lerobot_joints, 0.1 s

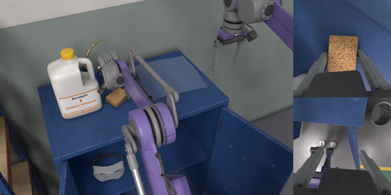R joints 7 7 72 1 82 -7, 442 -229 1126, 0 0 -100, 0 -100 0, 80. L joints -3 41 93 13 62 -55, 694 92 925, 34 -22 -92, -78 -60 -15, 67. Torso joints 280. Camera -190 335 1680, 70 -29 -65, -40 -92 -3
{"right_j1.pos": 6.8, "right_j2.pos": 6.7, "right_j3.pos": 72.1, "right_j4.pos": 1.0, "right_j5.pos": 81.9, "right_j6.pos": -6.9, "right_grip.pos": 100, "left_j1.pos": -3.0, "left_j2.pos": 40.8, "left_j3.pos": 92.9, "left_j4.pos": 12.6, "left_j5.pos": 61.7, "left_j6.pos": -55.1, "left_grip.pos": 84, "t1.pos": 280.0}

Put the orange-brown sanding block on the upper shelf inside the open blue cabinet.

{"right_j1.pos": 6.9, "right_j2.pos": 6.7, "right_j3.pos": 72.1, "right_j4.pos": 1.0, "right_j5.pos": 81.9, "right_j6.pos": -6.9, "right_grip.pos": 100, "left_j1.pos": -3.1, "left_j2.pos": 40.0, "left_j3.pos": 92.5, "left_j4.pos": 12.4, "left_j5.pos": 61.6, "left_j6.pos": -55.0, "left_grip.pos": 63, "t1.pos": 280.0}
